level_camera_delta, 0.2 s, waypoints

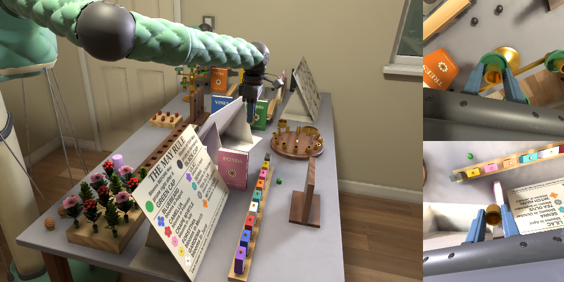R 137 453 1028, 0 100 0, -29 0 -96, 27. L -37 535 1958, 0 100 0, -87 0 -48, 35. Base. Camera 750, 0 47 88, 100 0 0

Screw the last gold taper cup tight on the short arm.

R500499500500500500490 L500500500500444500500 B500500500
